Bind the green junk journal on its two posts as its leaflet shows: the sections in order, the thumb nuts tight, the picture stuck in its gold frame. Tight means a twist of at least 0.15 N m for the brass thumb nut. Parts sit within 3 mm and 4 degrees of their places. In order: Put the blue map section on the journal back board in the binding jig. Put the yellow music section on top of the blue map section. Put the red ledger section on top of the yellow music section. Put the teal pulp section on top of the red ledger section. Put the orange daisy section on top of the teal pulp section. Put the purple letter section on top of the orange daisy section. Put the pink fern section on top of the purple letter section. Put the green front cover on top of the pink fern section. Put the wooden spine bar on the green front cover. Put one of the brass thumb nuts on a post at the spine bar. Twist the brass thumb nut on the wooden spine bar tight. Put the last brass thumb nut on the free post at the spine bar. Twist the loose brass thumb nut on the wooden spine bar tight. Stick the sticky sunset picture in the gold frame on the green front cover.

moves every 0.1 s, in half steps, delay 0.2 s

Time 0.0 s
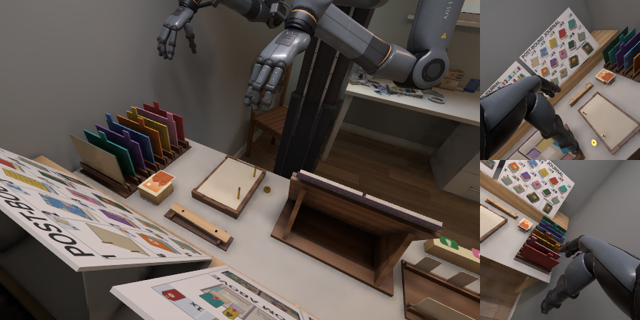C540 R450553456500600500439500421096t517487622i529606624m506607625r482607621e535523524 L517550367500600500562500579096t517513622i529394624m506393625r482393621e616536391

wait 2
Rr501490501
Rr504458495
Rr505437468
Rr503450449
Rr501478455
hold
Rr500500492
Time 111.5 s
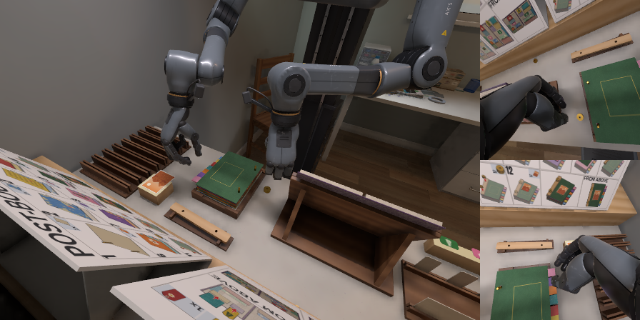C540 R472595362546589500422540451019t516529624i525564625m506564625r487540567e485527463 L526594357509590543500456590010t517467624i525440624m506439625r486439621e609534385

R484534447491464533500
R481540444490464534500
R478540450491468530500
R479536458494474524500
R480526471494480519500
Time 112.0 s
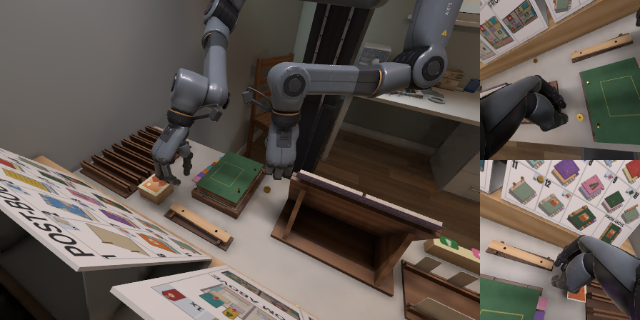C540 R466602348515599503436512424018t516529624i525564625m506564625r487540567e485523451 L526594357509590543500456590010t517467624i525440624m506439625r486439621e609534385

R487516485495488512500
R491508495
R497504500499500501500
hold
R500500500500500500500
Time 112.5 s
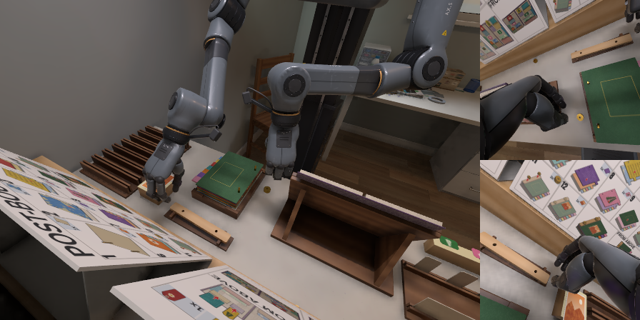C540 R461609341500600500448500414018t516529624i525564625m506564625r487540567e490521441 L526594357509590543500456590010t517467624i525440624m506439625r486439621e609534385

R500500500
hold
R504500498t501495500i501506500m500505500 L503494503
R511500494t501489500i501511500m500511500 L507486504
R525502488t500487500i501513500m500513500 L517474508
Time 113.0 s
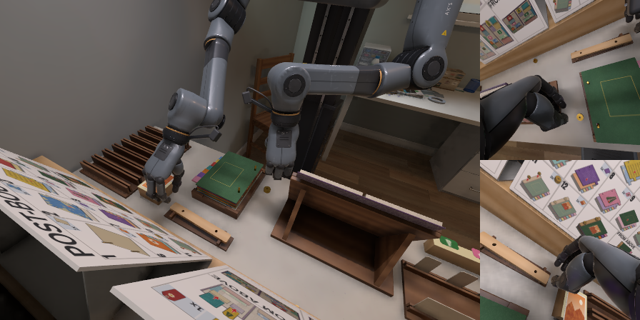C540 R461609341500600500448500414018t516529624i525564625m506564625r487540567e490521441 L526594357509590543500456590010t517467624i525440624m506439625r486439621e609534385

R539504479 L526460513
R547504475t500495500 L536446517e535498503
R547506475 L549438521
R549512477 L558436523
R549514477e551480454 L563438526
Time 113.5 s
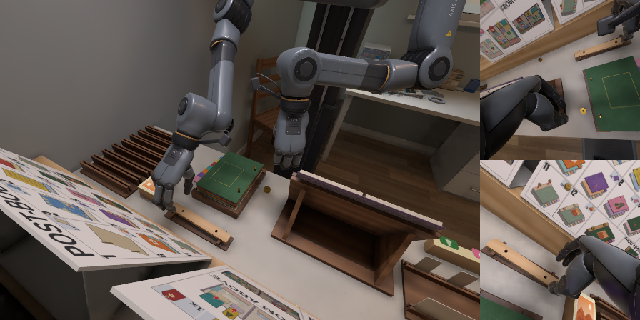C540 R468610337500600500448500414046t517516624i526578625m506578625r487540567e495520437 L532586359509590543500457590010t517467624i525440624m506439625r486439621e616534386

R540516483e556474451 L567442524
R518508489 L572448523
R501498493 L557462518
L527482509
hold
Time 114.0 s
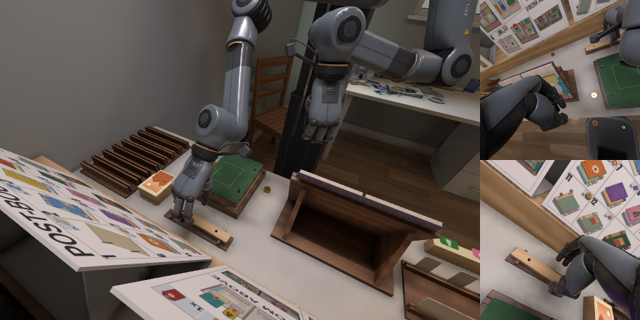C540 R479613332500600500449500414047t517515624i526578625m506578625r487540567e508515426 L547571365508590543501457590010t517467624i525440624m506439625r486439621e631533392

hold
hold
hold
hold
R501500501 L503500503
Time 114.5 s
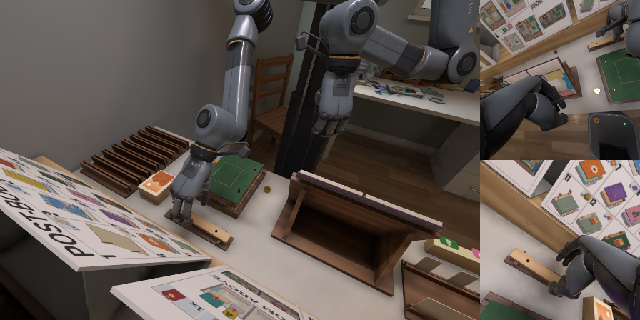C540 R478613332500600500448500414047t517515624i526578625m506578625r487540567e509515425 L552567367509590543500457590010t517467624i525440624m506439625r486439621e634532393

hold
R500500500
hold
hold
hold
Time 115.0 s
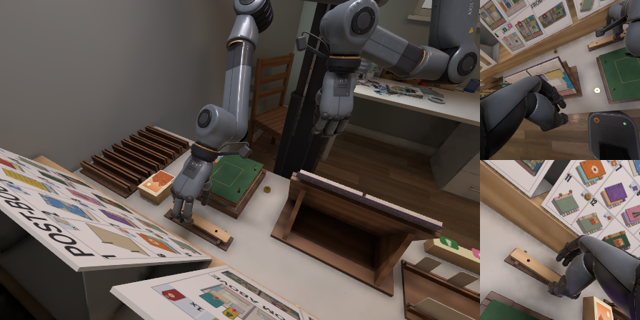C540 R479613332500600500448500414047t517515624i526578625m506578625r487540567e509515426 L553567367509590543500456590010t517467624i525440624m506439625r486439621e634532393

Re508498497
R499500501 B500500501
R499500501
B501500502
R501500501
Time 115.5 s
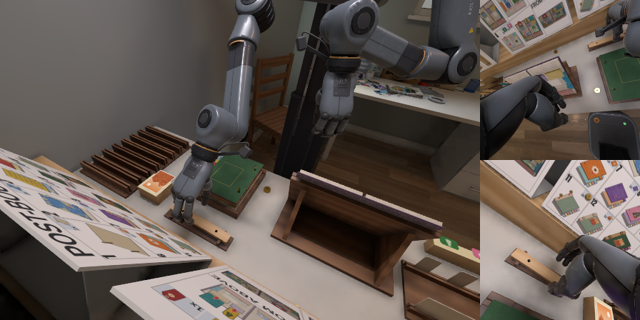C540 R479613332500600500448500414047t517515624i526578625m506578625r487540567e510515425 L553567367509590543500456590010t517467624i525440624m506439625r486439621e634532393

B501500502
L501500501
R497498503 L500500503500502500500
hold
R499500501 L499498501
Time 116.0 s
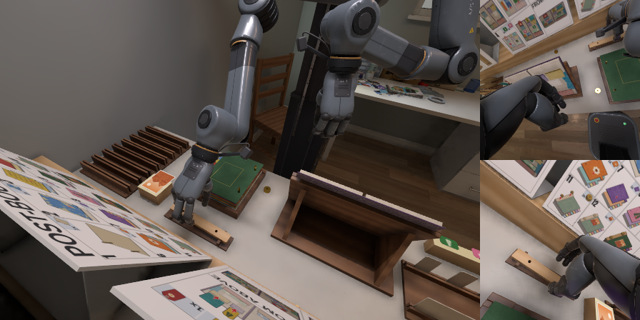C540 R479613331500600500449500414047t517515624i526578625m506578625r487540567e512514423 L553567367509590543500456590010t517467624i525440624m506439625r486439621e634532393

hold
R499500501 L497500500
hold
hold
hold
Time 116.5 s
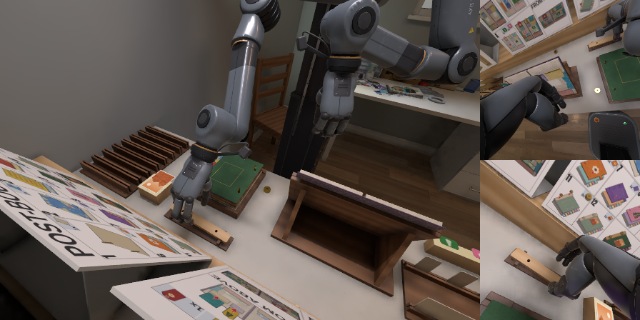C540 R479613332500600500449500414047t517515624i526578625m506578625r487540567e513513423 L553567367509590543501456590010t517467624i525440624m506439625r486439621e634532393

hold
R500500500
hold
Re492498500
Re487500502
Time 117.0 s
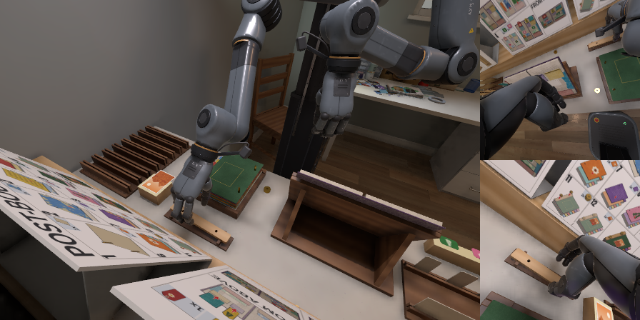C540 R479613332500600500449500414047t517515624i526578625m506578625r487540567e514513423 L553567367509590543501456590010t517467624i525440624m506439625r486439621e634532393

Re486506506
R520502502500498497500e484520523 L504496501
R517490505e480542547 L511490505
R492472509499502501500e481546556 L519486509
R482466513e483540550 L523484511
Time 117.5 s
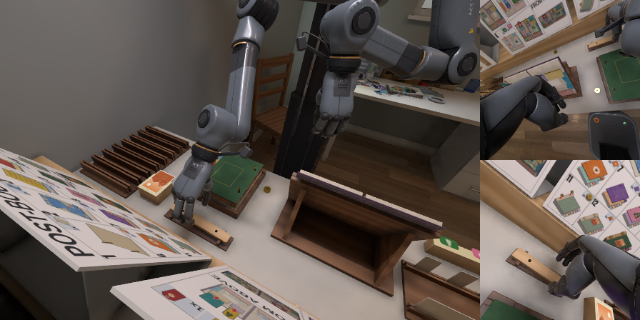C540 R479613332500600500449500414047t517515624i526578625m506578625r487540567e510515425 L553567367509590543501456590010t517467624i525440624m506439625r486439621e635532393

R500466511e485532549 L527480509
R509466511e482526543 L529480508
R507478507e488514524 L517488505
hold
hold
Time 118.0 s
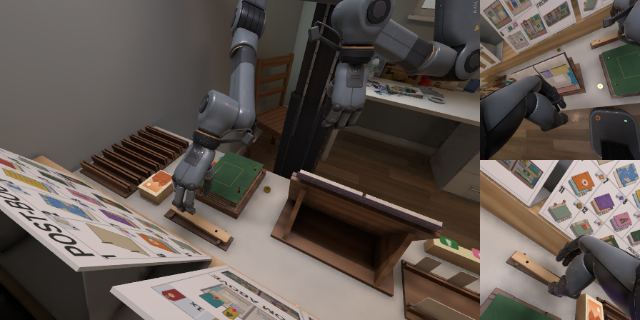C540 R480605335500600500449500414047t517515624i526578625m506578625r487540567e505525439 L559562369509590543501457590010t517467624i525440624m506439625r486439621e640530396

hold
hold
hold
B500500501
R500500506 L500500503 B501500503
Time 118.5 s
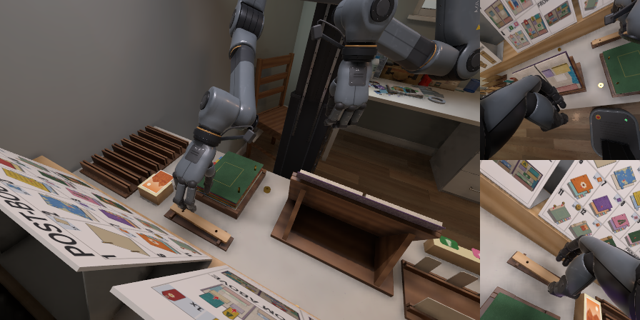C540 R480604335500600500449500414047t517515624i526578625m506578625r487540567e505526440 L560562369509590543501456590010t517467624i525440624m506439625r486439621e641530396

R497500509500502500500 L499500504500502500500 B502500507
R496500510 L497500506 B503500510
R495500511500502500500 L497500506500502500500 B504500513
R492502517500504500500 L496500510500504500500 B505500515
R487502524500504500500 L493500513500504500500 B505500517
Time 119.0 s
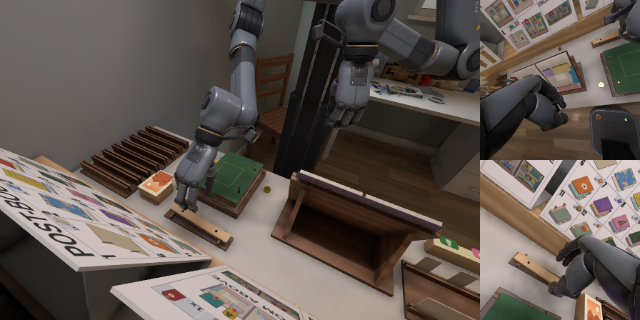C540 R482604334500600500449500414047t517515624i526578625m506578625r487540567e505527440 L561562369509590543500456590010t517467624i525440624m506439625r486439621e641530396

R484500530500506500500 L490498513500504500500 B506500519
R480500534501506501500 L488498514500506500500 B507500520
R478500535500506500500 L485500517500508500500 B507500521
R476500536500508500500 L484502515500508500500 B507500522
R475500538500508500500 L482500516500508500500 B508500523
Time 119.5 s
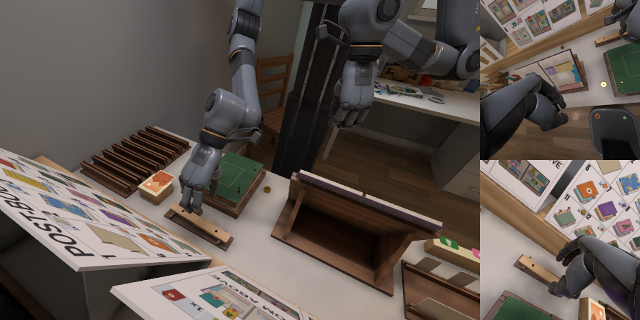C540 R484604332500600500451500413047t517515624i526578625m506578625r487540567e503530440 L563562369508590543498457590010t517467624i525440624m506439625r486439621e642530398

R473500539500508500500 L483498517500508500500 B508500523
R470502540500508500500 L481500518500508500500 B507500523
R470500539500510500500 L480500516500508500500 B507500522
R472498539500510500500 L481500515500510500500 B507500521
R471500539501508502500 L482500513501510502500 B506500519
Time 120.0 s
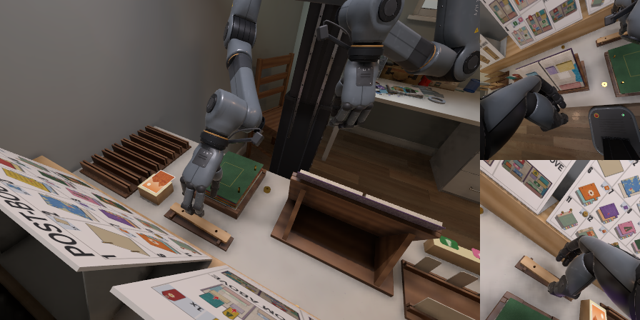C540 R485604332500600500452500412047t517515624i526578625m506578625r487540567e500534441 L563562369508590543497457590010t517467624i525440624m506439625r486439621e642532399

R471502535501508502500 L482500513503508500500 B506500517
R474500533500508500500e486504529 L483500514500506500500 B505500515
R476500528502506499500 L483500511500506500500 B504500513
R478500524502506499500 L486500507500506500500 B503500510
R482500521500506500500 L488500508500506500500 B503500507
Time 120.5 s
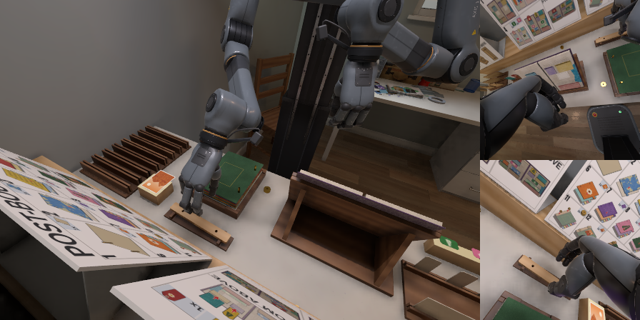C540 R484604332499600500451499413047t517515624i526578625m506578625r487540567e497536442 L562562369508590544498456590010t517467624i525440624m506439625r486439621e641533399

R486500516 L489500505500504500500 B502500504
R488498510500502500500 L491498501500502500500
R489500509500502500500 L494498501500502500500
R491502508500502500500 L495500503500502500500
hold
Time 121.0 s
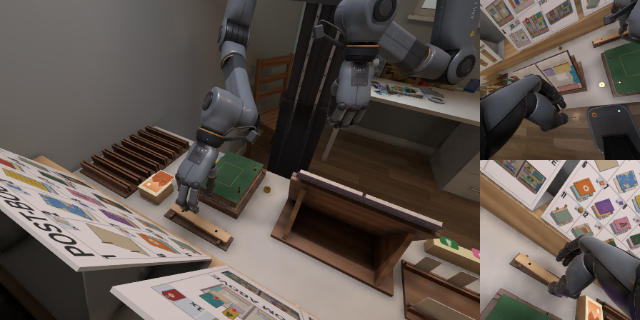C540 R482604334500600500450500414047t517515624i526578625m506578625r487540567e495536443 L561562369509590544499456590010t517467624i525440624m506439625r486439621e639533398

hold
hold
R500508496
R499520491
R502534485e493494474
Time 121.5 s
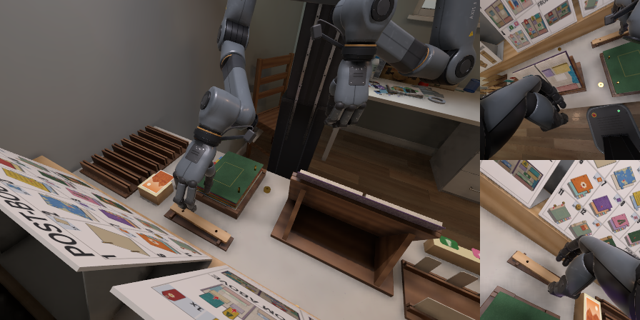C540 R480604335500600500449500414047t517515624i526578625m506578625r487540567e495536444 L560562370509590544500456590010t517467624i525440624m506439625r486439621e638534398

R503544479e485490465
R500544481e485488465
R500540488e488490470
R501536494e497494476
R503532498e504496481
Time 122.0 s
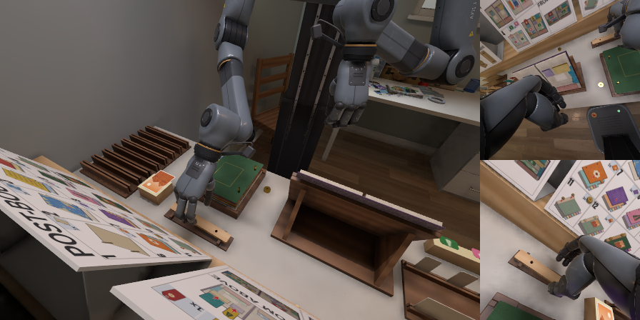C540 R481613331500600500449500414047t517515624i526578625m506578625r487540567e493534437 L560562370509590543500456590010t517467624i525440624m506439625r486439621e638533398

R502524499
R500516500
R500508500
hold
R500500500
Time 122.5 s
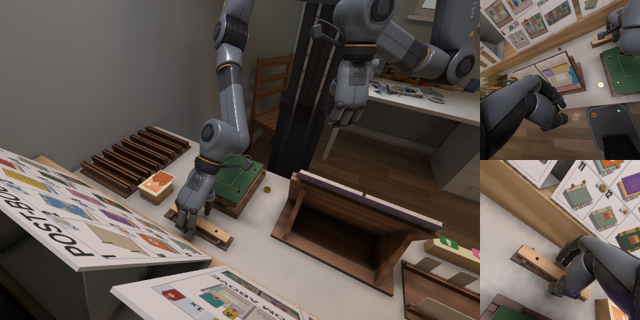C540 R481621330500600500449500414047t517515624i526578625m506578625r487540567e494533432 L560562370509590543500456590010t517467624i525440624m506439625r486439621e638533398

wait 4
R497500499
hold
hold
hold
Rt500507500i500495500m500495500
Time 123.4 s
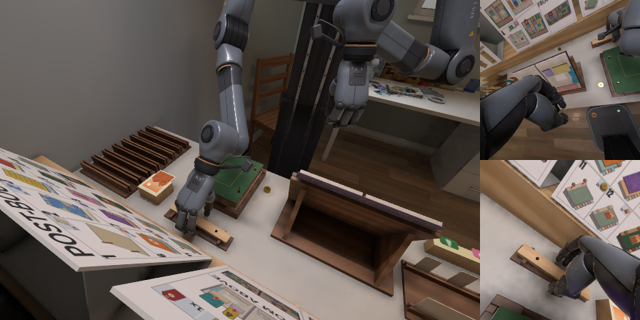C540 R481621330500600500449500414047t517515624i526578625m506578625r487540567e494533431 L560562370509590544500456590010t517467624i525440624m506439625r486439621e638533398

hold
Rt500506500i500495500m500495500
Rt500505500i500495500m500495500
Rt500504500i500495500m500495500
Rt500504500i500495500m500495500
Rt500505500i500495500m500495500
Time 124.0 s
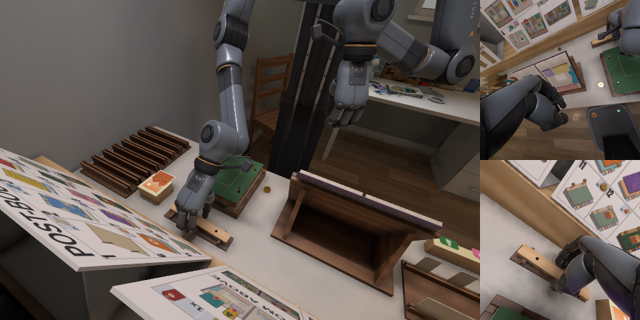C540 R481621330500600500449500414031t517523624i526571625m506571625r487540567e494533431 L560562370509590544500456590010t517467624i525440624m506439625r486439621e638533398

Ri500495500m500495500
Rt500505500i500495500m500494500
Rt500502500i500499500m500499500
Rt501516495i500494498m500494497r500500498
Rt503530488i499487495m500487493r500500497
Rt505538482i499482493m500482491r500500497
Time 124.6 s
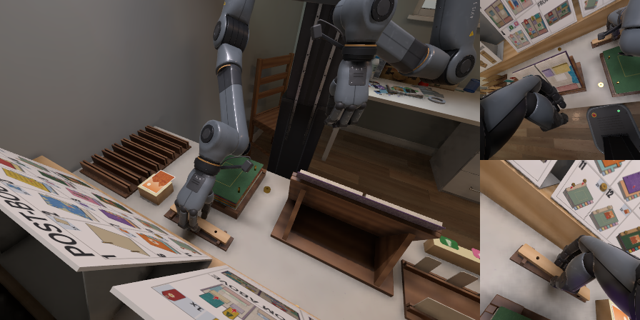C540 R481621330500600500449500414021t517527624i525565625m506565625r487540567e494533431 L560562370509590544500456590010t517467624i525440624m506439625r486439621e638533398

Rt505535484i498481493r500500497
Rt505535484i498480493m500481491r500500497
Rr500500497
Rr500500497
hold
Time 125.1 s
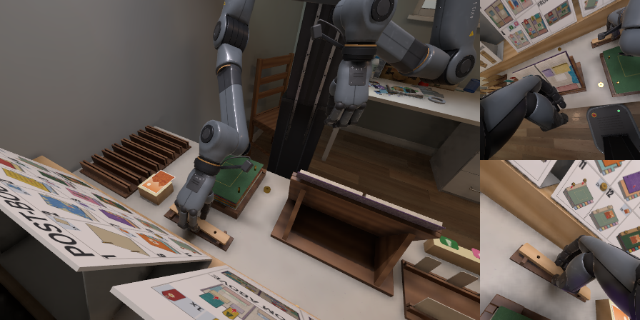C540 R480621330500600500449500414018t517531623i525565624m506565624r487540562e494533431 L560562370509590544500456590010t517467624i525440624m506439625r486439621e638533398

Rr500501497
R501496502
R501488502
R499474503r500501499
R502460503500496500500
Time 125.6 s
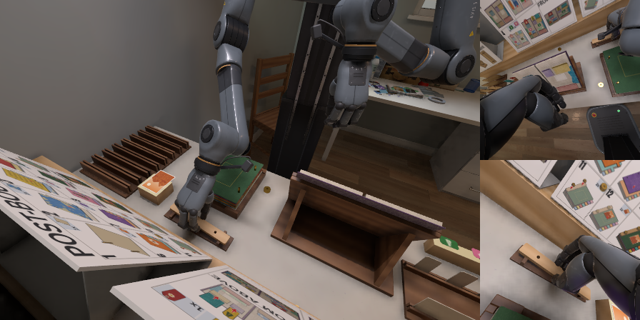C540 R481621330500600500449500414018t517531623i525565625m506565624r487541558e494533432 L560562370509590544500456590010t517467624i525440624m506439625r486439621e638533398

R506448510500490500500
R516438518500480500500
R525438529500468500500
R536444534500458500500
R539458537502450499500
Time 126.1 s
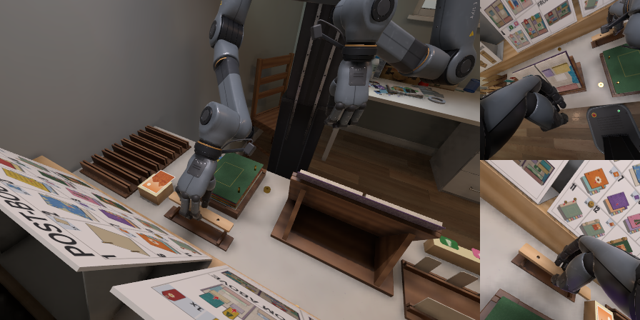C540 R482609332500600499456499410018t517531623i525565625m506564624r487542557e489534440 L560562369509590544500456590010t517467624i525440624m506439625r486439621e638533398

R540474538502446499500
R539486539502446499500e434466522
R537494536502446499500
R534498535500444500500
R534500535500446500500
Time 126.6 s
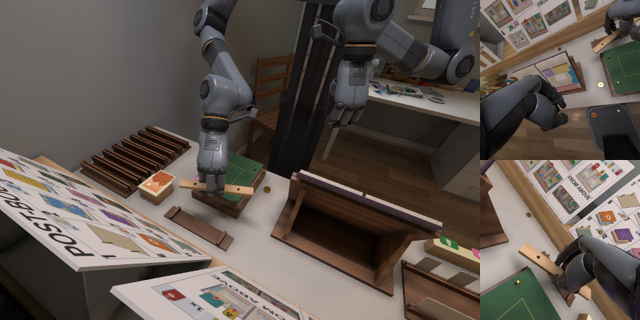C540 R493599342499600500500500400018t517531623i525565625m506564624r487542557e474529452 L560562370509590544500456590010t517467624i525440624m506439625r486439621e638533398

R534500535502446499500
R535500533502446499500
R535502533502446499500
R533502534501446497500
R531502535501448497500
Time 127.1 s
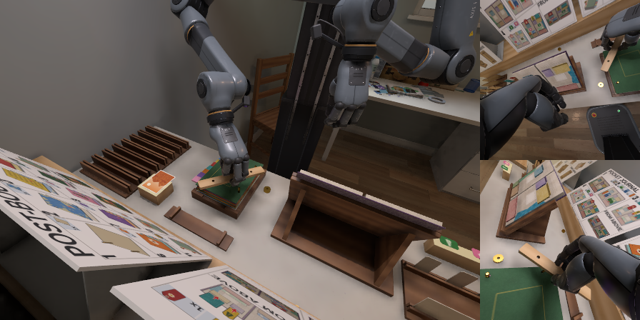C540 R502599352499600499549500413017t517531623i525565625m506564624r487542557e459517449 L560562370509590544500456590010t517467624i525440624m506439625r486439621e638533398

R530504533502450499500
R524508527502458499500
R519508519500468500500
R512510511500480500500
R506510506502490499500
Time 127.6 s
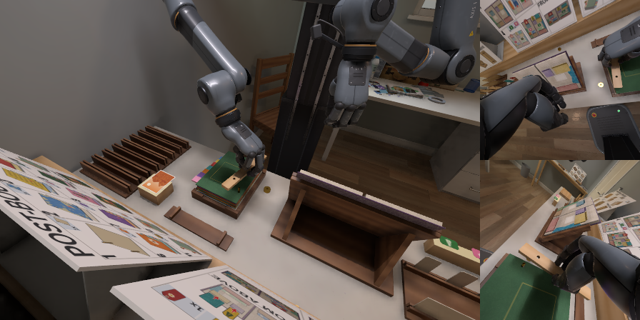C540 R511600361500600499583500444017t517531623i525565625m506564624r487542557e451505438 L560562370509590543500456590010t517467624i525440624m506439625r486439621e638533398

R501508502502496499500
hold
hold
hold
R500504500
